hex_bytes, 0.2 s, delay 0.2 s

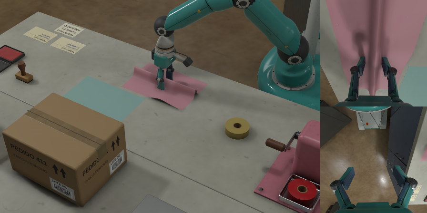R 225 925 1913, 0 100 0, -55 0 -83, 96. L -8 1167 1538, -1 100 0, -55 0 -84, 44. Camera 1182, -1 64 77, 100 2 0

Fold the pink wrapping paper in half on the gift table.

8008008008008008000007FD8037E7800800800A08
